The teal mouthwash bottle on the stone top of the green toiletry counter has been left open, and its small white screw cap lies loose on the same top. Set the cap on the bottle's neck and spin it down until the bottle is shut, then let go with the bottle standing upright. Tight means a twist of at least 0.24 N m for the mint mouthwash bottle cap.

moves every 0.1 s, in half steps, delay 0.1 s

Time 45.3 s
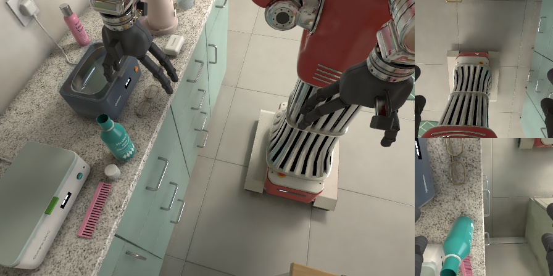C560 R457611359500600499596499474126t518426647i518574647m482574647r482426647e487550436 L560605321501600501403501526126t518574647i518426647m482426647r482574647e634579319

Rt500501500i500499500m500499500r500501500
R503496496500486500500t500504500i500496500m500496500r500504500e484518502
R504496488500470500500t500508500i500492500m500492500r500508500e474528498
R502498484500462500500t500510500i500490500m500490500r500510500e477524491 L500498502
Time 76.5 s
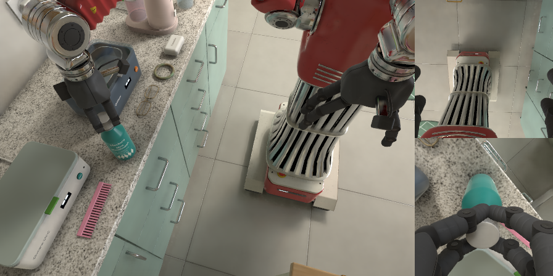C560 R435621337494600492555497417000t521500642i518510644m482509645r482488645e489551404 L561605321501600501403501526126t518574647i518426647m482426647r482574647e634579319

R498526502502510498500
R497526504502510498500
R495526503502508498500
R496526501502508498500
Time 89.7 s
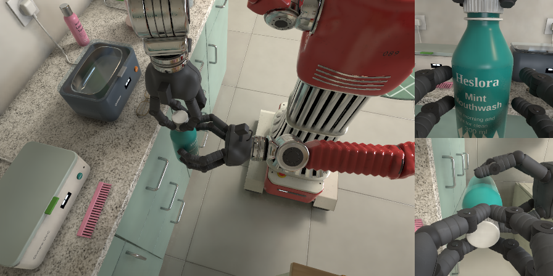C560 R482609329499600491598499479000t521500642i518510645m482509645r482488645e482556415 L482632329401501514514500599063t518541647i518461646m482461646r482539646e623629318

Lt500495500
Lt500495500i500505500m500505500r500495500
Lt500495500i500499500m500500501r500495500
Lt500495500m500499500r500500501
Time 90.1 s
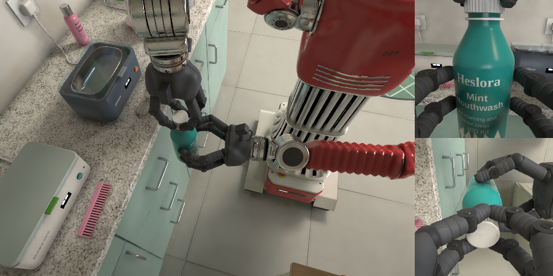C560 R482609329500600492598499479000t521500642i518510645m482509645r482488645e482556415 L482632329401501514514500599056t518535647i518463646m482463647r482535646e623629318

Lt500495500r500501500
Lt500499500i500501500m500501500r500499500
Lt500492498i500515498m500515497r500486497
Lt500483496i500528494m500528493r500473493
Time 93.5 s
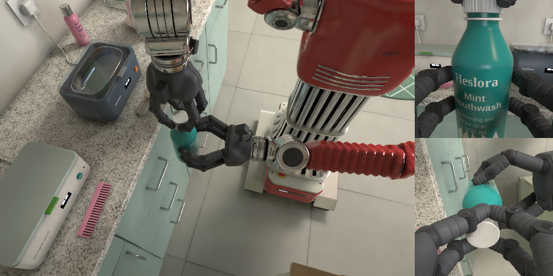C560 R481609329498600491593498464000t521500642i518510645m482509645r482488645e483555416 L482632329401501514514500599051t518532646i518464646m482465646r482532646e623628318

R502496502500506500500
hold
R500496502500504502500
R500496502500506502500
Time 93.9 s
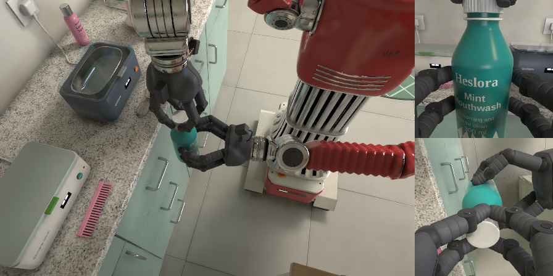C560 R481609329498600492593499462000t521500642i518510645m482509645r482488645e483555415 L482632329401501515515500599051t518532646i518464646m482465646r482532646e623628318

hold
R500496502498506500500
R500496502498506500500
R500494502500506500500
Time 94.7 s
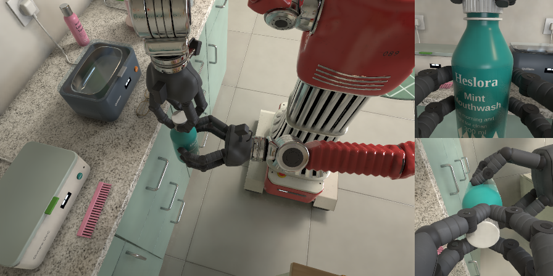C560 R481609329498600492591498459000t521500642i518510645m482509645r482488645e483554415 L482632329401501515515500599051t518532646i518464646m482465646r482532646e623627318

L502496502
hold
hold
R500494502500504500500
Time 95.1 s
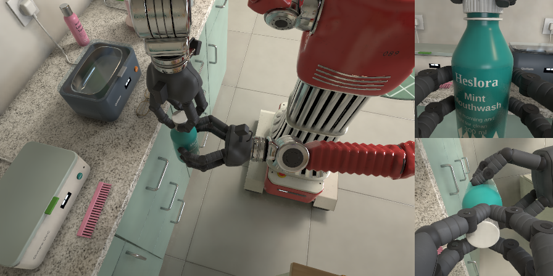C560 R482609329498600492591498459000t521500642i518510645m482509645r482488645e483554415 L482632329401501515515500599051t518532646i518464646m482465646r482532646e623627318

R500496502500506500500
R500496502498508502500
R502496502498508502500
R500494502500506500500
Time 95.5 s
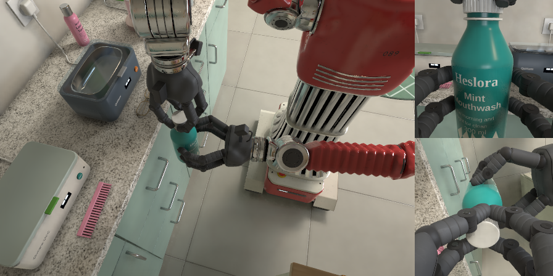C560 R481609329498600492590498456000t521500642i518510645m482509645r482488645e484554416 L482632329401501516516500599051t518532646i518464646m482465646r482532646e623627318

R500494502500504500500
hold
hold
Lt500483496i500527493m500526494r500476494
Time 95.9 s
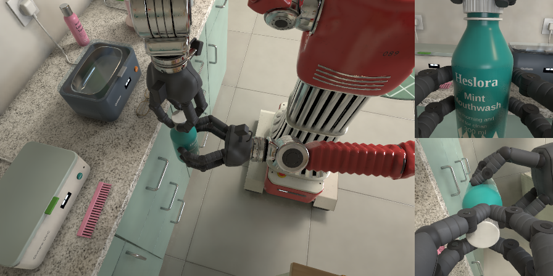C560 R481609329498600492589498455000t521500642i518510645m482509645r482488645e484554415 L482632329401501516516500599051t518532646i518464646m482465646r482532646e623627318

Lt500494499i500509499m500509499r500491499
Lt500501500i500499500m500499500r500500501
Lr500501500
Lt500501500
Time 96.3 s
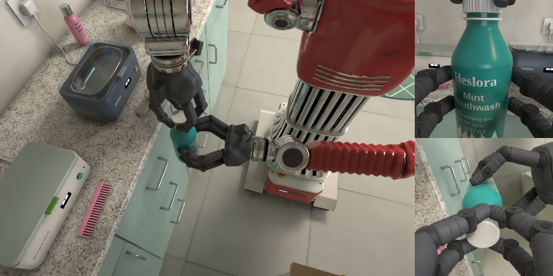C560 R481609329498600492589498455000t521500642i518510645m482509645r482488645e484554415 L482632329401501515515500599056t518534646i518462647m482462647r482534646e623627318

Rt497520486 Lt500501500i500500499m500500499r500501500
R502496502 Lt500503500i500498500m500498500r500503500
Lt500508500i500494500m500494500r500508500
Lt500511500i500491500m500491500r500511500
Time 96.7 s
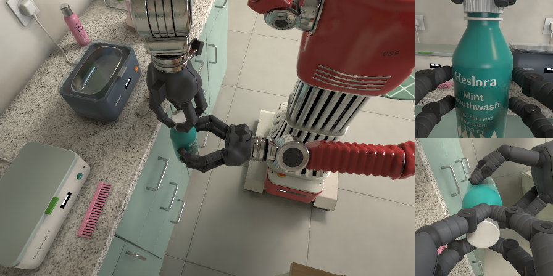C560 R481609329497600492589498454000t521500642i518510645m482509645r482488645e484554415 L482632329401501515515500599064t518539646i518459647m482459646r482538646e623628318

Lt500512500i500489500m500489500r500512500
Lt500511500i500489500m500489500r500512500
Lt500511500i500489500m500489500r500511500
Li500493500m500493500r500508500
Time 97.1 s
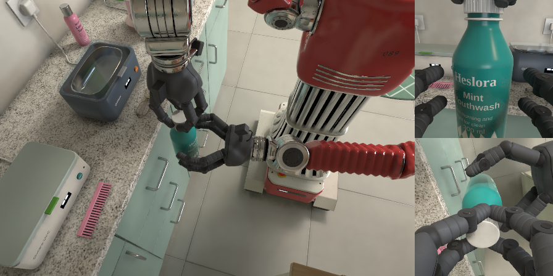C560 R481609329497600492589498454000t521500642i518510645m482509645r482488645e484554415 L482632329401501515515500599091t518553646i518446647m482446647r482552647e623628318

Li500497500m500497500
hold
hold
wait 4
R494496503 L504496501t500502500i500498500m500498500r500502500
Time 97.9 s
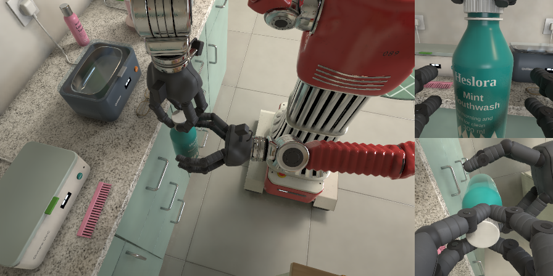C560 R481609329497600492589498454000t521500642i518510645m482509645r482488645e484554415 L482632329401501515515500599095t518556646i518444647m482444647r482555647e623628318

R485496504500502500500 L510496501t500505500i500495500m500495500r500506500
R479496505 L514498500t500509500i500492500m500491500r500509500
R477496507500504500500 L516498498t500510500i500490500m500489500r500511500
R473496506500504500500 L518496498t500510501i500489500m500489500r500511500
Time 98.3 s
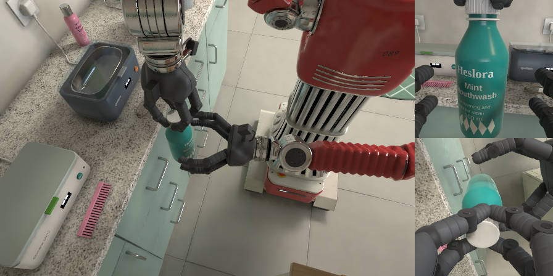C560 R477609329497600492588498453000t521500642i518510645m482509645r482488645e483555416 L484632329401501515515500599112t518564646i518437647m482436647r482564647e625629317

R471496506500504500500 L520496499t500508501i500489500m500490500r500510500
R469496508500506500500 L522496499t500506500
R464496509500506502500 L525496497i500497500r500503500
R462496509500506502500 L522496499
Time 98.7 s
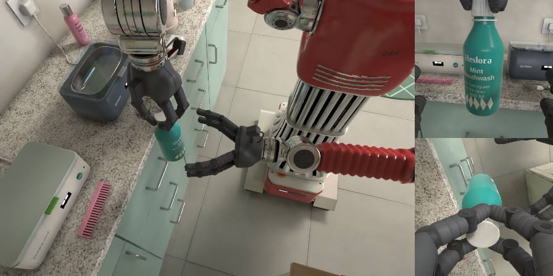C560 R469609331497600492586499449000t521500642i518510645m482509645r482488645e482556416 L489632328401501514514500599126t518573647i518425647m482426647r482574647e630630315

R460496509500506500500 L525496497t500501500
R458498508500506500500 L524496499
R456500508500506500500 L524498499
R458500510500506502500 L524498499
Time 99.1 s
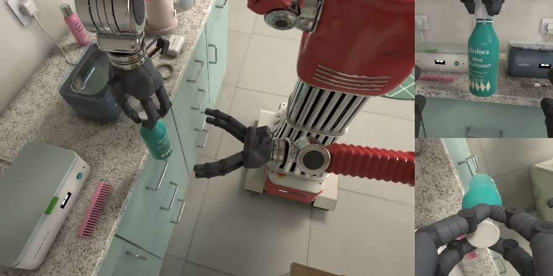C560 R460610332497600492584498445000t521500642i518510645m482509645r482488645e480558416 L494632327401501515515500599126t518574647i518426647m482426647r482574646e634631313

R458500510500506502500e488514500 L525498497
R458498510500508502500 L522496499
R458500510500508500500 L520496499
R460504509500506500500 L518498498
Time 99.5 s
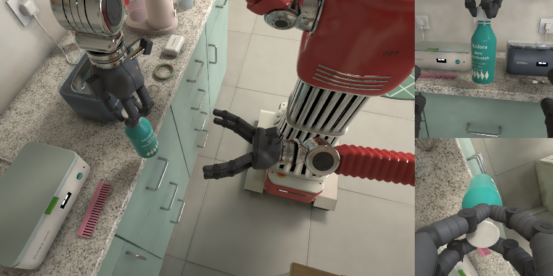C560 R452611334496600492581499442000t521500642i518510645m482509645r482488645e478560416 L498632327401501515515500599126t518574647i518426647m482426647r482574647e639631312

R462504509500506500500 L518498498
R462504509500508502500 L514498498
R466504510500508502500 L512496502
R469504508500506500500
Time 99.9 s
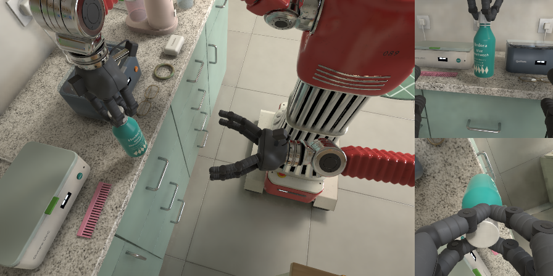C560 R445612335495600493578499438000t521500642i518510645m482509645r482488645e477562415 L501632326401501515515500599126t518574647i518426647m482426647r482574647e642632311

R471506508500506500500
R475506507500506500500
R479508507500506502500
R483508506500506502500
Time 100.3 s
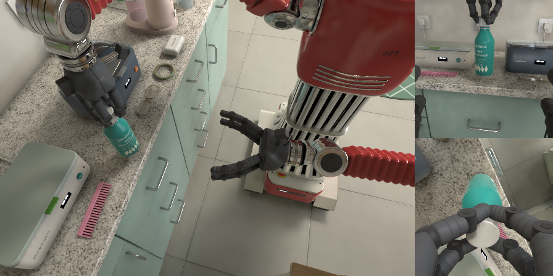C560 R439615336495600493575499434000t521500642i518510645m482509645r482488645e476563414 L501632326401501515515500599126t518574647i518426647m482426647r482574647e642632311

R483508506500506500500
R487506504500506500500
R491506505
R493506505498504500500
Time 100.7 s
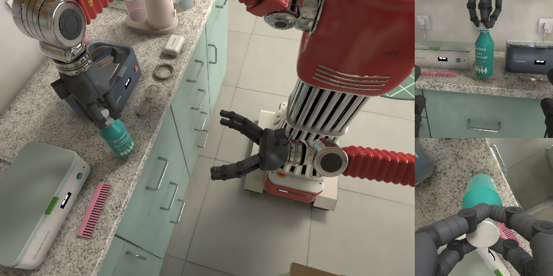C560 R436617337495600493573499431000t521500642i518510645m482509645r482488645e476565413 L501632326401501515515500599126t518574647i518426647m482426647r482574647e642632311

R494506503498504500500
R495506503500504500500
R498502502
R500500502
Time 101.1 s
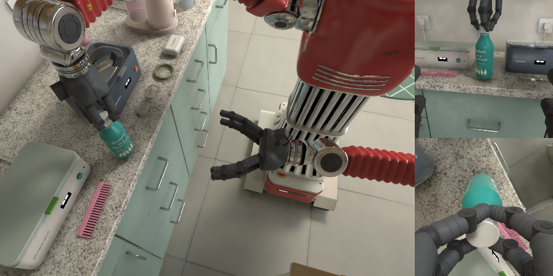C560 R434619337495600493571499430000t521500642i518510645m482509645r482488645e475565414 L501632326401501515515500599126t518574647i518426647m482426647r482574647e642632311

hold
hold
hold
hold
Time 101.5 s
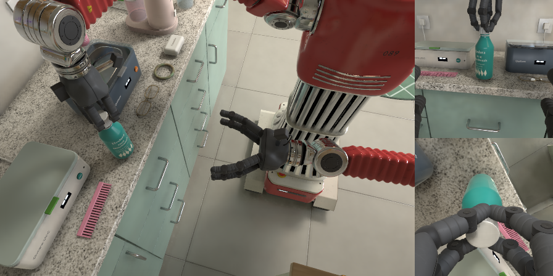C560 R435619337495600493571499430000t521500642i518510645m482509645r482488645e475566414 L501632326401501515515500599126t518574647i518426647m482426647r482574647e642632311

R502498502
hold
R500500502
R500500502
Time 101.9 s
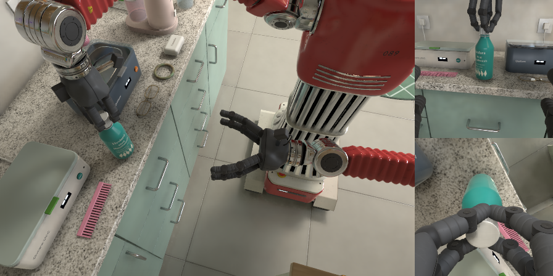C560 R434620337495600493571499430000t521500642i518510645m482509645r482488645e475566414 L501632326401501515515500599126t518574647i518426647m482426647r482574647e642632311

R502500502
R502498502
R502498502
hold
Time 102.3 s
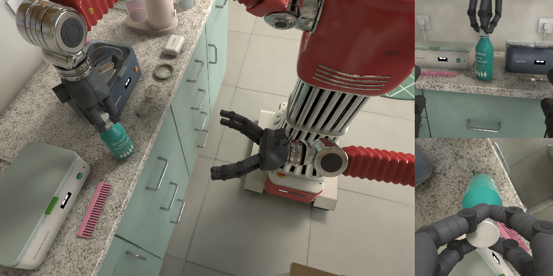C560 R435621337495600493571499430000t521500642i518510645m482509645r482488645e475566414 L501632326401501515515500599126t518574647i518426647m482426647r482574647e642632311

R500498502
hold
R502498502
hold
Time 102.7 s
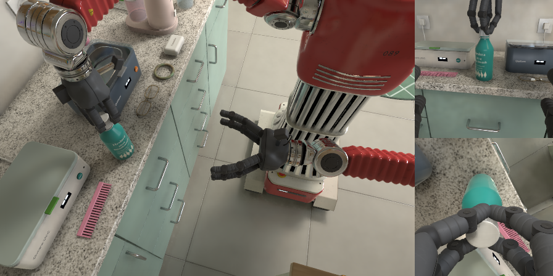C560 R435621337495600493571499430000t521500642i518510645m482509645r482488645e475566414 L501632326401501515515500599126t518574647i518426647m482426647r482574647e642632311

R502498502
R502500502
hold
R500496502
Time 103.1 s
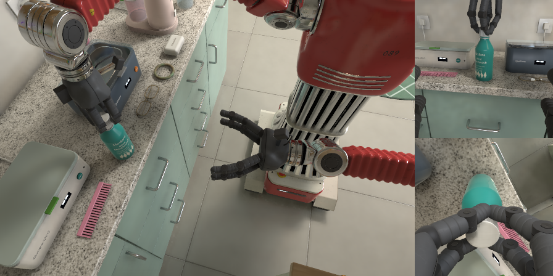C560 R435621337495600493571499430000t521500642i518510645m482509645r482488645e475566414 L501632326401501515515500599126t518574647i518426647m482426647r482574647e642632311

hold
hold
hold
hold
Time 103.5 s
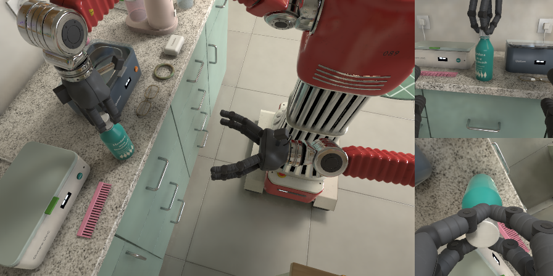C560 R435621337495600493571499430000t521500642i518510645m482509645r482488645e475566414 L501632326401501515515500599126t518574647i518426647m482426647r482574647e642632311

hold
Rt497518487i500463475m500465475r500539474
Rt497505495i500479487m500480488r500524487
Rt498481503i500506499m500508500r500496499
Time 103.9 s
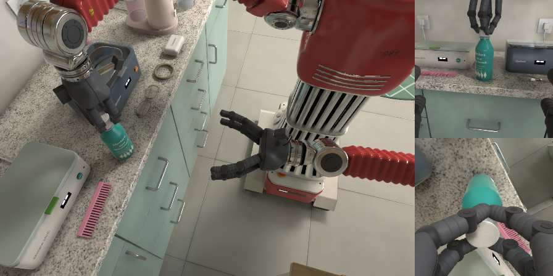C560 R435621337495600493571499430000t521499642i518510645m482509645r482488645e475566414 L501632326401501515515500599126t518574647i518426647m482426647r482574647e642632311

Rt498473504i500523501m500524502r500479501
Rt499470504i500527502m500527502r500477501
R502498502t498469502r500479500
Rt498474501i500509501m500509500r500488499
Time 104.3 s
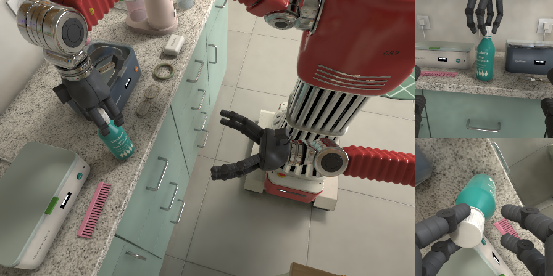C560 R435621337495600493571499430051t520467645i518534646m482534647r482461646e475566414 L501632326401501515515500599126t518574647i518426647m482426647r482574647e642632311

Rt497481500i500502500m500501500
Rt497498501i500496500m500495500r500502500
Rt498519499i500481496m500480496r500521498
Rt499535494i500465489m500465488r500538491
